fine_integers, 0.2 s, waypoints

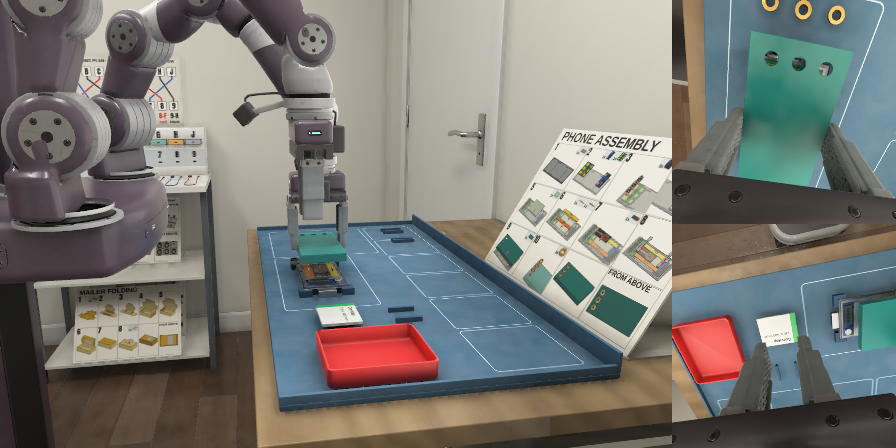R 376 -180 174, 0 0 -100, 1 100 0, 28. L 413 12 76, 0 0 -100, 100 -1 0, 75. Base. Camera 274 -927 324, 18 96 -22, 98 -18 -1
37560,-17971,17350,124,31387,22,2800,41262,1160,7588,22366,22055,-11,7520,0,0,0

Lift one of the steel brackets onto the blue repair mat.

37765,-17428,17064,124,31388,4,2800,41404,4152,7709,22396,22094,11,6521,15,4,4
